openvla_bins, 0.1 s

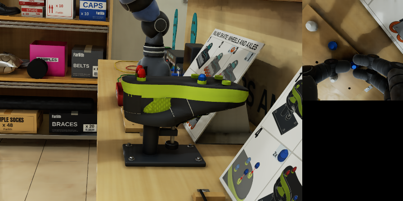R 0 48 1123, -4 97 24, 76 19 -62, 3, tips 0 -15 158, 15 10 159, -15 11 160. Base. Camera 359, 7 -96 -26

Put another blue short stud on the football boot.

128 128 128 128 128 128 0 128 128 128 128 128 128 128 128 128 128 128 128
